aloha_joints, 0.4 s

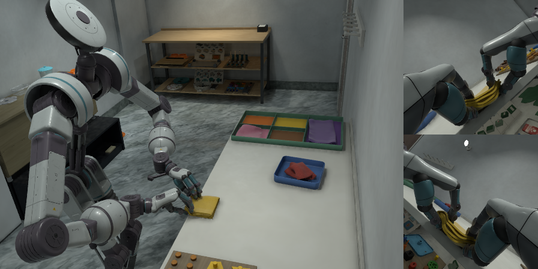R joints 40 58 -89 126 -66 -56 108, 460 -92 31, 66 27 -71, 65 27 71, 6, tips 22 35 152, 31 61 155, 6 61 154. L joints 33 49 -77 123 -62 -42 98, 466 -2 29, 60 -37 -71, -60 38 -71, 6, tips 21 -42 154, 29 -69 155, 6 -68 156. Torso joints 530. Base. Camera 842 -1306 1024, -21 87 -45, 98 20 -7
[0.579, 0.857, -1.349, 2.145, -1.087, -0.736, 1.704, 0.05, 0.021, -0.042, 0.154, 0.029, -0.069, 0.155, 0.006, -0.068, 0.156, 0.698, 1.009, -1.545, 2.192, -1.148, -0.982, 1.888, 0.05, 0.022, 0.035, 0.152, 0.031, 0.061, 0.155, 0.006, 0.061, 0.154, 0.530, 0.000, 0.000, 0.000]

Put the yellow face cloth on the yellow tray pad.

[0.608, 0.870, -1.338, 2.188, -1.014, -0.741, 1.650, 0.00, 0.025, -0.076, 0.140, 0.029, -0.047, 0.146, 0.007, -0.054, 0.149, 0.735, 1.031, -1.546, 2.233, -1.102, -0.980, 1.862, 0.00, 0.024, 0.062, 0.144, 0.029, 0.043, 0.147, 0.006, 0.052, 0.149, 0.529, 0.000, 0.000, 0.000]
